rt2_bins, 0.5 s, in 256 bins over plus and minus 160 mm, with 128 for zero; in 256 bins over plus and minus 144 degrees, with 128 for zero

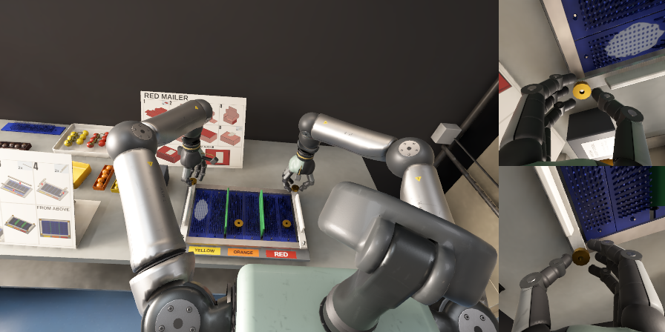R 633 -82 53, -3 0 -100, 26 96 -1, 35, tips 0 -24 144, 23 17 145, 0 29 147, -23 17 144. L 632 310 52, -5 0 -100, -93 36 5, 35, tips 0 24 145, 23 -18 145, 0 -28 147, -23 -16 145. Base. Camera -81 181 806, 73 -8 -68, 0 -99 11

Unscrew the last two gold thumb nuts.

0 129 128 128 127 127 79 188 128 128 128 128 130 128 128 125 128 128 130 129 128 128 128 126 127 79 187 128 127 128 128 127 129 128 130 128 128 127 128 128 128 128
